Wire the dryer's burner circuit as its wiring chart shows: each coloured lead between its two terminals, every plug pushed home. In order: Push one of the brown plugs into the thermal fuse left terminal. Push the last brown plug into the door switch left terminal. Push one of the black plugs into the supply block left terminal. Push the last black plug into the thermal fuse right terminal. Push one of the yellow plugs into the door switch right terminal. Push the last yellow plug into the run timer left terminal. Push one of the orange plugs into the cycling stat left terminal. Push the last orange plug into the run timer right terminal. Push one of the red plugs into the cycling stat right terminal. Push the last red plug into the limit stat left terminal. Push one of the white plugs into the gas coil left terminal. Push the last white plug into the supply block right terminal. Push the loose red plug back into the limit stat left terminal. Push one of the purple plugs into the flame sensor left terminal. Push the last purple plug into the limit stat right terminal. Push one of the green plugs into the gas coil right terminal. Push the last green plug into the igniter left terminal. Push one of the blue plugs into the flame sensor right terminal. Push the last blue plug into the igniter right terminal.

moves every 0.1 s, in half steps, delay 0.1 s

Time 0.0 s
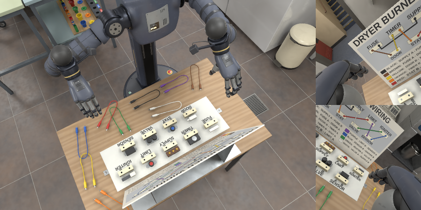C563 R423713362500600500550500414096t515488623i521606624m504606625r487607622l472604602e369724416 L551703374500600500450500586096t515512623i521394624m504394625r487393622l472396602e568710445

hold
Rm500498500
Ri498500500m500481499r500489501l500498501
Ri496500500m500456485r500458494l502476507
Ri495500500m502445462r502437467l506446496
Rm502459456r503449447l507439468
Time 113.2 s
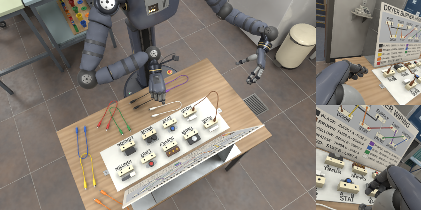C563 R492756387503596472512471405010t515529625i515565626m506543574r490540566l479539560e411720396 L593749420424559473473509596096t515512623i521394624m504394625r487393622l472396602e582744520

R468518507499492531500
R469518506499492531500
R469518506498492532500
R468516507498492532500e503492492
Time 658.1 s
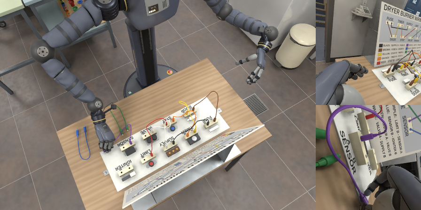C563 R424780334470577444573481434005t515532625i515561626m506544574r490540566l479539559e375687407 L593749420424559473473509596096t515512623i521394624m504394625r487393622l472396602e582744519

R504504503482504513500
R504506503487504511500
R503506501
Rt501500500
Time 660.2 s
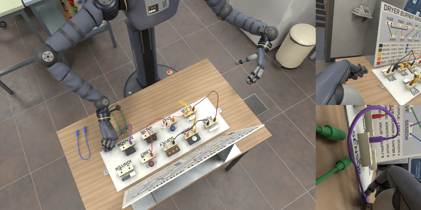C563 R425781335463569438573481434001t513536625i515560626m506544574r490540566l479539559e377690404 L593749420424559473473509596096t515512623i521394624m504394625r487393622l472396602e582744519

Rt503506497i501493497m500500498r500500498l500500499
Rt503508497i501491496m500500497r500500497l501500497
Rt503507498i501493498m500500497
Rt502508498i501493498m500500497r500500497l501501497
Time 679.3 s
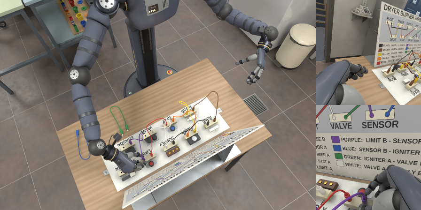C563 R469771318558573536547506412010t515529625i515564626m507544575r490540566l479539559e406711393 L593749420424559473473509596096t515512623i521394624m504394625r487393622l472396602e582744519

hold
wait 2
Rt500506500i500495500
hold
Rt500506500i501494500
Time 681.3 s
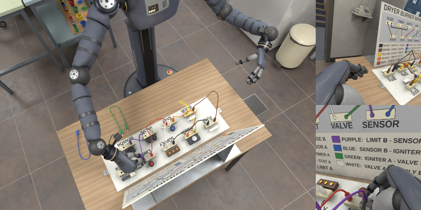C563 R469771318558573536547506412000t515536625i516558626m507544565r490541558l479541552e405711393 L593749420424559473473509596096t515512623i521394624m504394625r487393622l472396602e582744519

Rm500501498r499501499l500501499
R501502502
hold
Rm500500499r500501499
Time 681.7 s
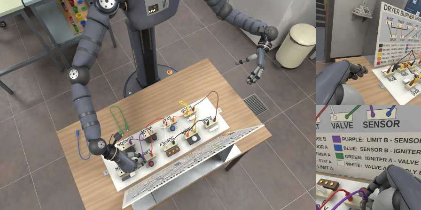C563 R469771318558573536547506412000t516537624i516558626m507545563r490542556l478542551e405711393 L593749420424559473473509596096t515512623i521394624m504394625r487393622l472396602e582744519

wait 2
R500504500
R501506502
R501508502
R499510503
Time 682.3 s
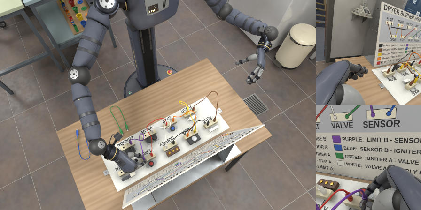C563 R470771318558573536547505412000t516537624i516558626m507545563r490542556l478542551e405712393 L593749420424559473473509596096t515512623i521394624m504394625r487393622l472396602e582744519

R498512501
R498512501
hold
hold
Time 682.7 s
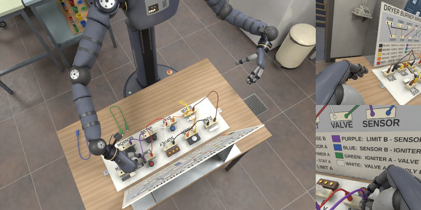C563 R469772318558573535547505412000t516537624i516558626m507545563r490542556l478542551e406712393 L593749420424559473473509596096t515512623i521394624m504394625r487393622l472396602e582744519

R501512502
R501514502t500515495r500501499
R501516502
R499516503
R499516503
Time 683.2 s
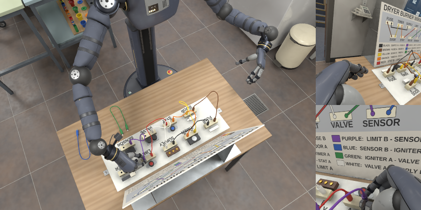C563 R470772318558573535547505412000t517537624i516558626m507545563r490543556l478542551e407712393 L593749420424559473473509596096t515512623i521394624m504394625r487393622l472396602e582744519

hold
hold
hold
hold
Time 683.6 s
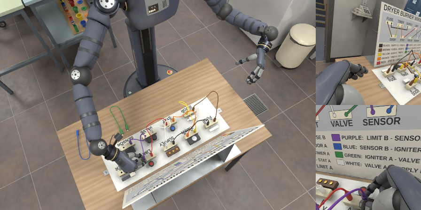C563 R470773318558573535547505412000t517537624i516558626m507545563r490543556l478542551e407713393 L593749420424559473473509596096t515512623i521394624m504394625r487393622l472396602e582744519

R499512503
R497514504
hold
hold
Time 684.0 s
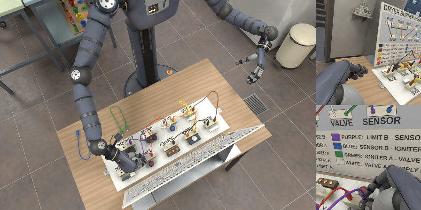C563 R470773318558573535547505412000t517537624i516558626m507545563r490543556l478542551e407713393 L593749420424559473473509596096t515512623i521394624m504394625r487393622l472396602e582744519

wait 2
R498508501
R498506501t499515495
R498504501
R501500502
R498496501
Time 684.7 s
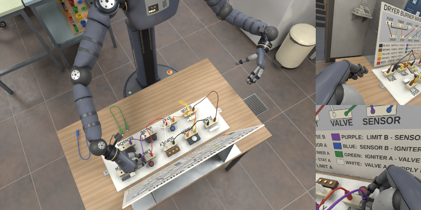C563 R470773318558573536547505412000t516537624i516558626m507545563r490543556l478542551e406712393 L593749420424559473473509596096t515512623i521394624m504394625r487393622l472396602e582744519

R498494501
hold
Ri502483493
hold
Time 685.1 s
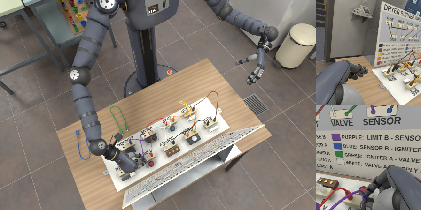C563 R470772318558573536547506412000t514536625i516558626m507545562r490543556l478542551e406712393 L594749419424559473473508596096t515512623i521394624m504394625r487393622l472396602e582744519

hold
Rt501511497i502487496
Rt501504499i501496499
Rt500499500i500501500
Rt500498500i500502500
Rt500497500i499503500
Rt500496500i499504500
Rt500495500i499505500m500499505r500498504l500498504
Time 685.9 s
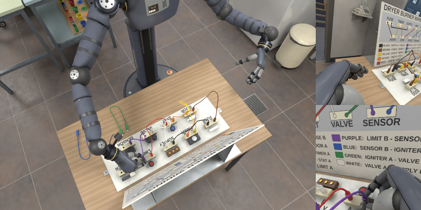C563 R469772318558573536547506412006t514533625i515562626m507545562r490543556l478542551e406712393 L593749420424559473473509596096t515512623i521394624m504394625r487393622l472396602e582744519

Rt501496500m500499504l500499503
Rm500499508r500498507l500498506
Rm500500505r500500504
Ri500499499r500500504l500500503
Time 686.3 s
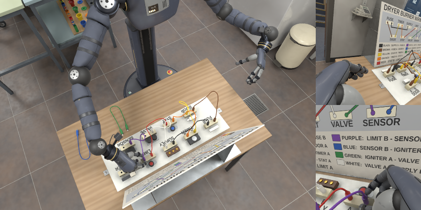C563 R469772318558573536547506412011t515529625i515566626m507544569r490541562l478540556e406712393 L593749420424559473473509596096t515512623i521394624m504394625r487393622l472396602e582744519

Rm499500502r500500502l501500502
Rm499500502r500500502
Rm500500502r500500502
Rm500500502l500500501
Rm500500502r500499501
hold
R500498500
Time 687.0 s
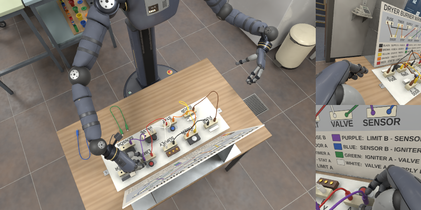C563 R469772318558573536547506412010t515529625i515565625m506543574r490540566l479539559e406712393 L593749420424559473473509596096t515512623i521394624m504394625r487393622l472396602e582744519

R494496496
R490490494
R485484492
R478478491498498501500e495482494
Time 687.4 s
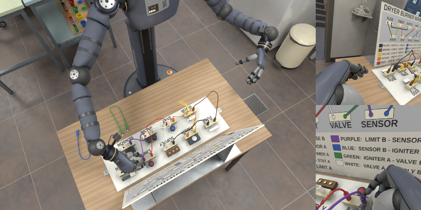C563 R468770317558573536547506412010t515529625i515565625m506544574r490540566l479539559e405711393 L593749420424559473473509596096t515512623i521394624m504394625r487393622l472396602e582744519

R468472489493494503500
R460466490487490506500
R459462493485488505500
R461462497485486505500
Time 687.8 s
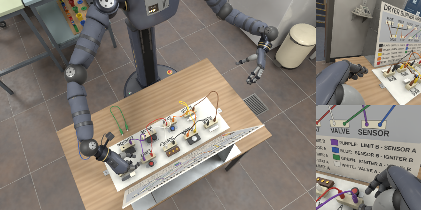C563 R459762315552579533554500416010t515529625i515565625m506544574r490540566l479539559e402707393 L593749420424559473473509596096t515512623i521394624m504394625r487393622l472396602e582744519

R463470507481482507500
R468482517479480508500
R481492516485488505500
hold
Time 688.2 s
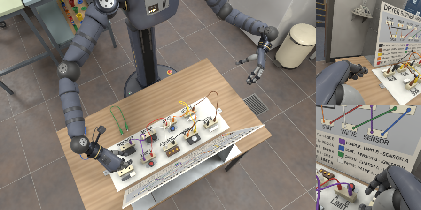C563 R453759317546585528562492422010t515529625i515565625m506544574r490540566l479539559e395704395 L593749420424559473473509596096t515512623i521394624m504394625r487393622l472396602e582744519

hold
R502502499
hold
hold
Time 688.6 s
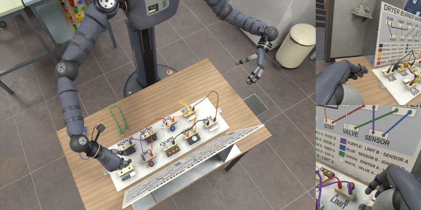C563 R453759317546584528562492422010t515529625i515565625m506544574r490540566l479539559e395704395 L594749419424559473473508596096t515512623i521394624m504394625r487393622l472396602e582744519

L492498515
L485498529
L476500547
L471500560
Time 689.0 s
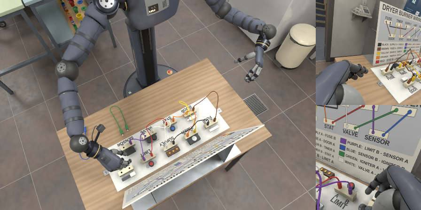C563 R453759317546584528562492422010t515529625i515565625m506544574r490540566l479539559e395704395 L591749425424559473473509596096t515512623i521394624m504394625r487393622l472396602e580745526

L467498565
L466498563
L463498562
L464500559
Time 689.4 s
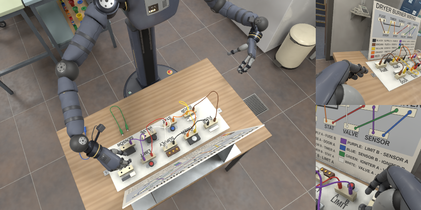C563 R453759317546584528562492422010t515529625i515565625m506544574r490540566l479539559e395704395 L583749439424559473473509596096t515512623i521394624m504394625r487393622l472396602e574746540

L467502551
L471502541
L477500531
L484500523
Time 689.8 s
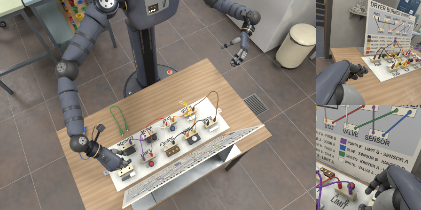C563 R453759317546584528562492422010t515529625i515565625m506544574r490540566l479539559e395704395 L577749448424559473473509596096t515512623i521394624m504394625r487393622l472396602e568746549

L493500514
L498500505
hold
hold
R485496511491490504500t500504499i500499500
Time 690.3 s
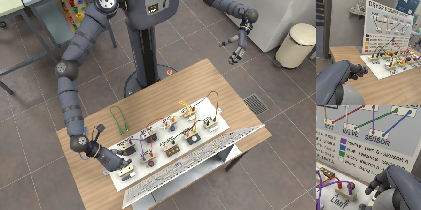C563 R453759317546584528562492422010t515529625i515565625m506544574r490540566l479539559e395704395 L576749450424559473473509596096t515512623i521394624m504394625r487393622l472396602e567746551

R470490521479482508500t501509498i501494499m500500499r500500499l500500499
R466488525475478508500t500504499i500498500m500500501r499500500l501500500
R468488526475478508500t501506498i501494498m500500499r500500499l500500499
R467488524476480509500t499495501i499502501m500500501r500500501l500500501
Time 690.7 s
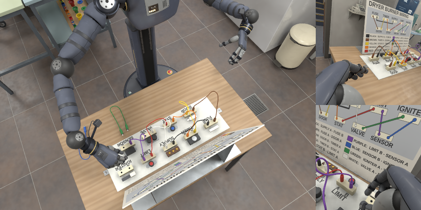C563 R446758322537591519573484434002t516535623i516561625m506543574r490540566l479539559e387702400 L576749450424559473473509596096t515512623i521394624m504394625r487393622l472396602e567746551

R466486525476480509500
R466486525475478508500i499503501
R466490527475478508500i500501500
R481500534475478508500
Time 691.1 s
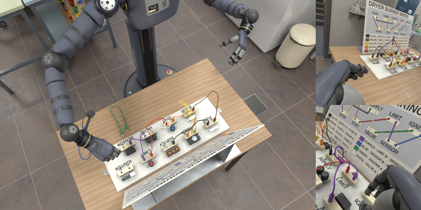C563 R439755327529596507584478450008t515530624i515563625m506543574r490540566l479539560e378697405 L576749450424559473473509596096t515512623i521394624m504394625r487393622l472396602e568746551

R494510538476478509500
R502514541476480509500
R504514540476480509500
R504512540477478507500
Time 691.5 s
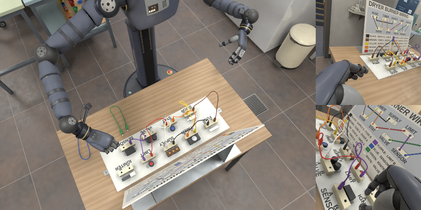C563 R438757333523597494591477465008t515530624i515563625m506544575r490540566l479539560e372693411 L576749450424559473473509596096t515512623i521394624m504394625r487393622l472396602e568746551

R503512539477478507500
R501514539476480509500
R502514541476480509500
R502514541475478508500
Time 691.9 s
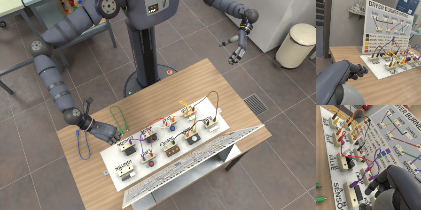C563 R438760342518596478597479486008t515530624i515563625m506544575r490540566l479539560e368687415 L576749450424559473473509596096t515512623i521394624m504394625r487393622l472396602e568746551

R502514541475478508500
R502514541476480509500
R505516542476480509500
R511524541475478508500
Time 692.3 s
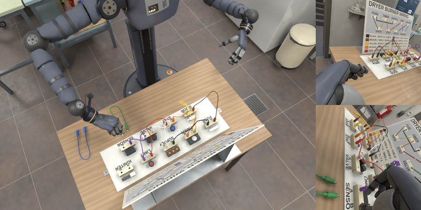C563 R439763350516592465599484503008t515530624i515563625m506544575r490540566l479539560e366681417 L576749450424559473473509596096t515512623i521394624m504394625r487393622l472396602e568746551

R517530541475478508500
R522534541476478509500
R523534540477480509500
R519534535481484507500
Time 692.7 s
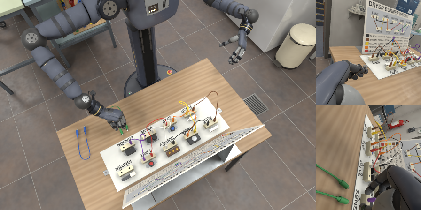C563 R443770359518585450597493523008t515530624i515563625m506544575r490540566l479539560e366682418 L576749450424559473473509596096t515512623i521394624m504394625r487393622l472396602e568746551

R516532528485486505500
R511528519490490503500
R510522511495496503500
R507516505496498502500
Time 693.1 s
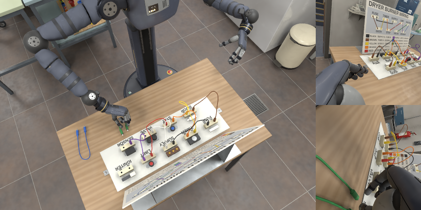C563 R446775363519581444595498530008t515530624i515563625m506544575r490540566l479539560e366686417 L576749450424559473473509596096t515512623i521394624m504394625r487393622l472396602e568746551

R505510502
hold
hold
R500500500
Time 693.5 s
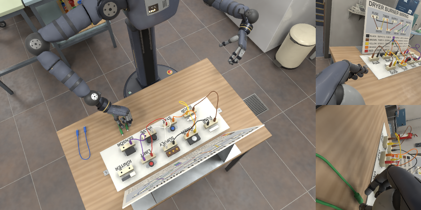C563 R447777363519580443595499530008t515530624i515563625m506544575r490540566l479539560e367687417 L576749450424559473473509596096t515512623i521394624m504394625r487393622l472396602e568746551

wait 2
R501504502
R501510502
R501512502
R500512500
R500510500
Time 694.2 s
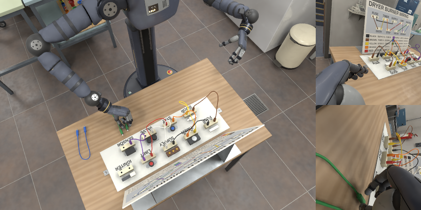C563 R447779363519580443595499530008t515530624i515563625m506544575r490540566l479539560e367689417 L576749450424559473473509596096t515512623i521394624m504394625r487393622l472396602e568746551

R499508503
hold
hold
Rt501500500
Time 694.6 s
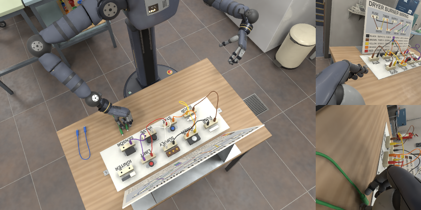C563 R447781364519580443595499530008t514530624i515563625m506544575r490540566l479539560e367690417 L576749450424559473473509596096t515512623i521394624m504394625r487393622l472396602e568746551

hold
Rt501505500i500496500
hold
Rt501505500i501495500
Rt501505500i501495500
Rt501505500i501495500
